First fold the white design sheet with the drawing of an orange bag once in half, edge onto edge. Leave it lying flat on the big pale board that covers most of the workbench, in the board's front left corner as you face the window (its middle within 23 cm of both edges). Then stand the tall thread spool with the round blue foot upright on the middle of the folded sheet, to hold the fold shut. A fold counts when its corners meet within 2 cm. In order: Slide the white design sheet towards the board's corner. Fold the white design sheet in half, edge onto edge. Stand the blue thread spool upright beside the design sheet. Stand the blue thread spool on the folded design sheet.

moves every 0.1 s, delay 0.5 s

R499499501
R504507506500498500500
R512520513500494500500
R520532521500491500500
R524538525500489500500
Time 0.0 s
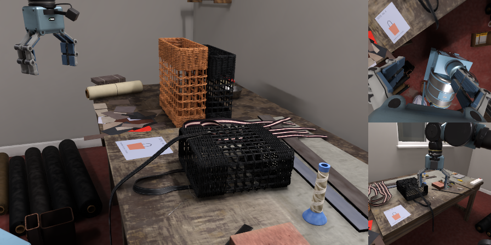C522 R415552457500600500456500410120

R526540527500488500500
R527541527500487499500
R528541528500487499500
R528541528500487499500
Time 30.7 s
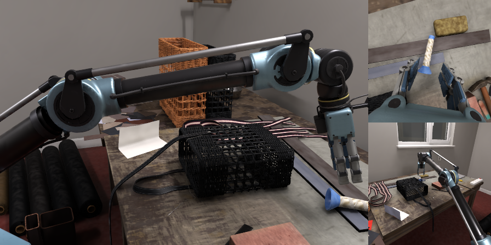C522 R603602417530595492476500403060

R504515500
R502509500
R501506499
R500502500
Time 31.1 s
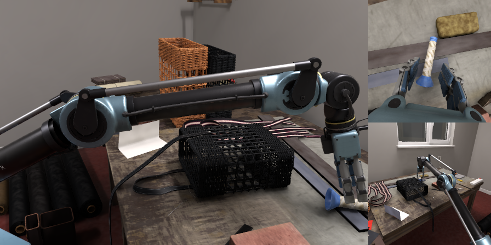C522 R608614417530595492476500403060

hold
hold
hold
R499499500500500500460
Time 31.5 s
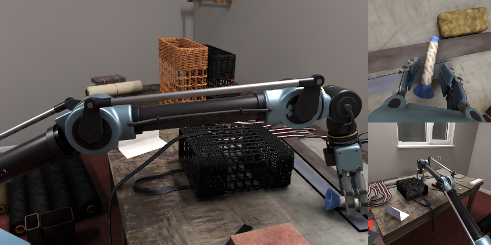C522 R611621416530595492476500403060

R498499500500500500460
R498499500500500500460
R499499500500500500461
hold
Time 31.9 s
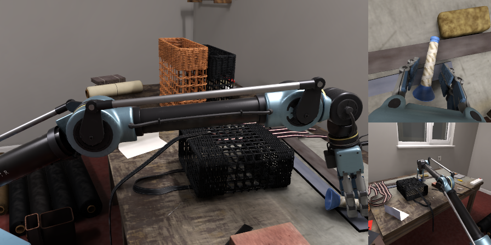C522 R611622416530595492476500403060

hold
hold
hold
R494484500
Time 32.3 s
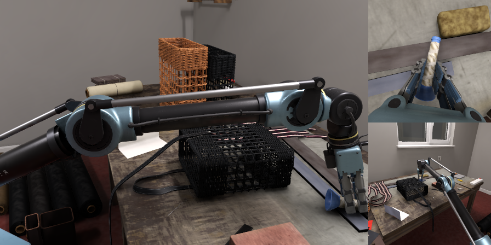C522 R611621416530595493476500403025

R488468499
R478456498
R473456496
R466456494
R462460492
R456464491
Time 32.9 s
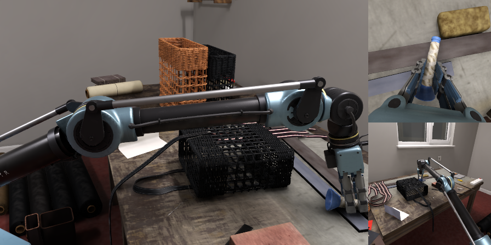C522 R610620416530595493476500403025

R453469491
R450478490
R447488490500500501500
R445495490
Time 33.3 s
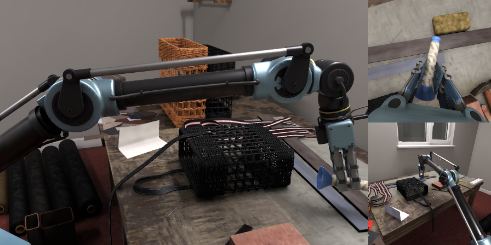C522 R600603414530595493476500403025

R444497491500500502500
R445498491
R445499490
R444499490
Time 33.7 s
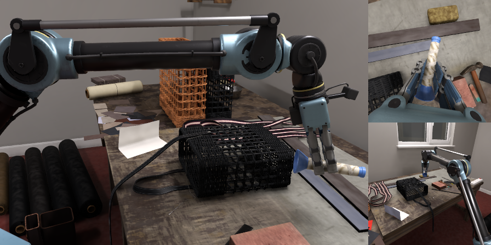C522 R582591410531595493477500403025

R444498490
R444498490500500502500
R445499490
R445502490
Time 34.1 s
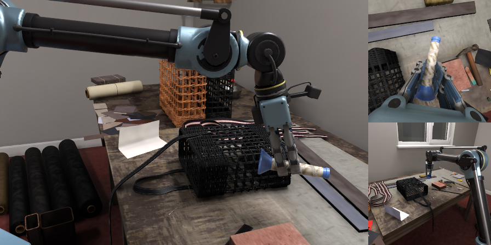C522 R557590405530595493477500403025

R446506490
R451517491500500501500
R458530493
R465539494
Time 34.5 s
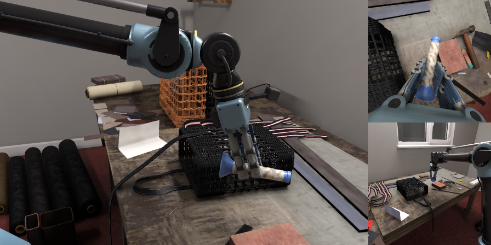C522 R537591401530595493477500403025

R470540495
R478538496
R485534498
R492528499
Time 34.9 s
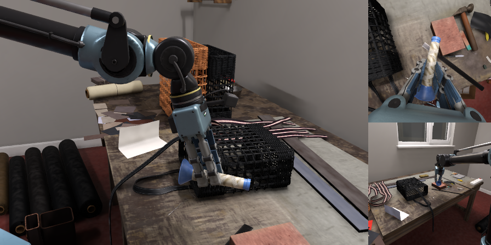C522 R514596396529595493477500403025

R495521500
R498515500
R499509501
R500504501
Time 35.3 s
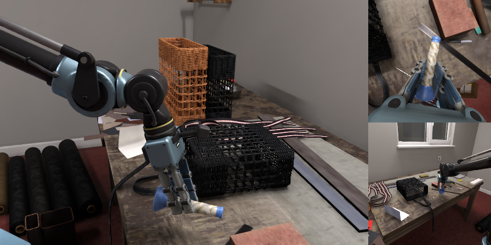C522 R504611394529596493477500403025

hold
hold
hold
R499499500500500500517
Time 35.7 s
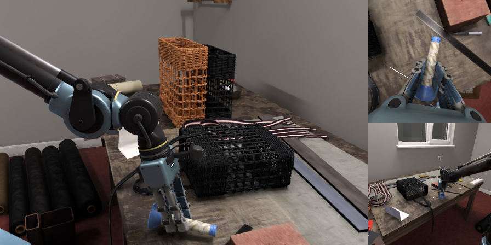C522 R501621394528596493477500403025

hold
hold
R499498501
hold
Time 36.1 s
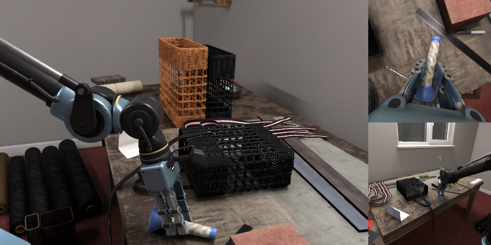C522 R502622394528596493477500403025

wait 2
R505500499502500507500
R512500497504500515500
R517501496505500519500
R516500496505500519500
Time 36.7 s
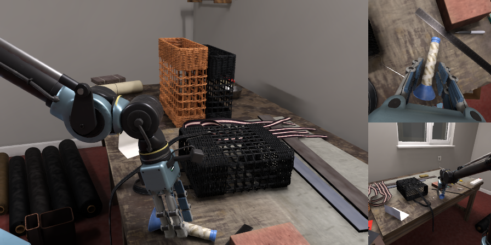C522 R502622394528596493477500403042

R516501496505500519500
R515501496505500520500
R515501496505500520500
R515501496504500518500
R510500498502500511500
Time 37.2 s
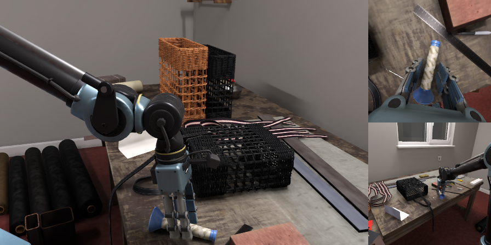C522 R505622393512599497477500403042

R503499500501500505500
hold
hold
R499498500500500499460
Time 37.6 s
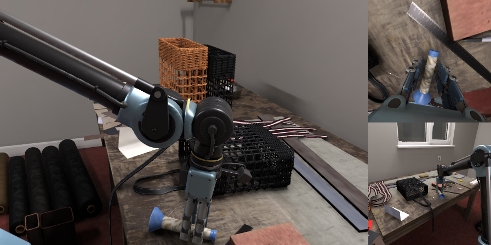C522 R512623391485599504477501403042

R499499500500500499460
R499499500500500500460
hold
hold
